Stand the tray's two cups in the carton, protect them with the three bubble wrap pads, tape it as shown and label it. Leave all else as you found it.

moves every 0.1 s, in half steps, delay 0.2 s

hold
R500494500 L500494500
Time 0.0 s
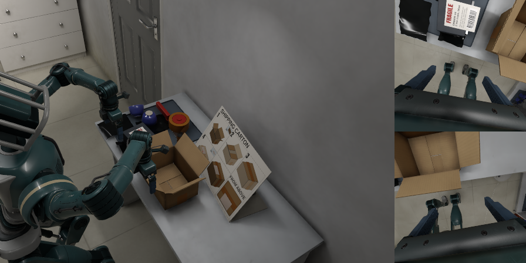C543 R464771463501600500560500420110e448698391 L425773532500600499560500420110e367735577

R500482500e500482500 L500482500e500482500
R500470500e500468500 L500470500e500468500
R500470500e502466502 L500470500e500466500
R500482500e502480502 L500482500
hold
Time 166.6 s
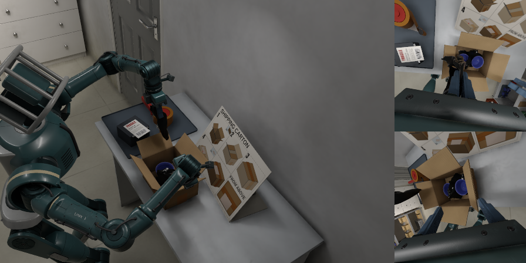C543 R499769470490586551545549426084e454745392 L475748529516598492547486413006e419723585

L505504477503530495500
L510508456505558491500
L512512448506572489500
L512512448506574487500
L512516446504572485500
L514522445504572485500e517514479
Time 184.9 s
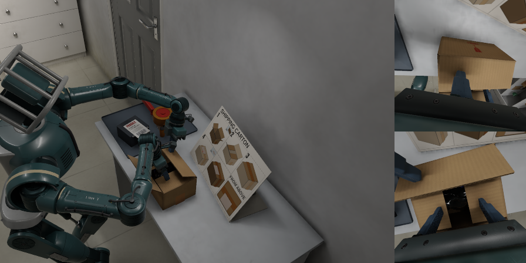C543 R479799499523596514553499415084e461747417 L486795521482592466550479416000e429749574

hold
L507512505
hold
R502490498500500500496
R496450499
R488410498
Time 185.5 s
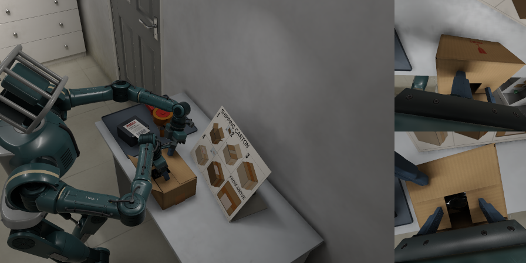C543 R479799499523596514553500415084e461747416 L486797521479591465550479416000e429751573

R473398494498498502500
R455412486497492505500
R431440472495482505500
R413468461495476507500
R408494451497482507500
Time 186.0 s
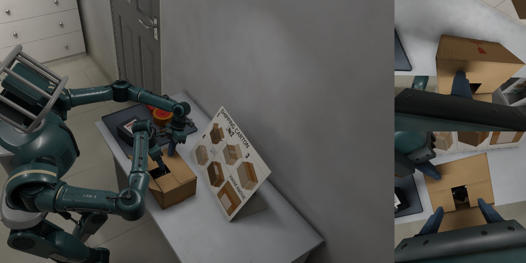C543 R470778497521597514556500417080e460736414 L486797521479591465550479416000e429751573

R418520454499490504500e490504461
R442558466 Le498500502
R478574487504496497500
R523552517514490486500
R555520540526484474500
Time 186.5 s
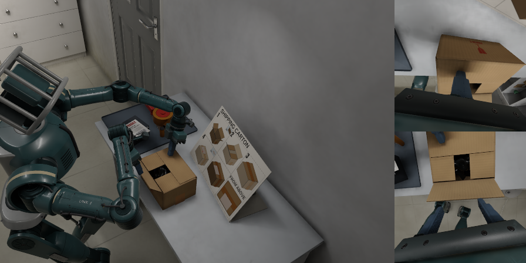C543 R450783486517597515566500425080e459740405 L486797521480591465550479416000e429750573

R574510560536478468500
R573506556539478466500
R560512548543480465500
R547526541543480465500
R533536533540484470500
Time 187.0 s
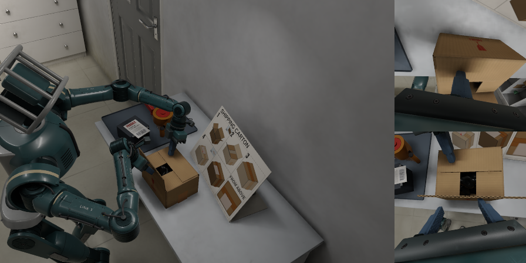C543 R465787497537582543576500435081e456749398 L486797522480592465551479416000e429750573

R523540529535488477500
R521538531532492481500
R525530535524496486500
R534520535515498494500
R539514533
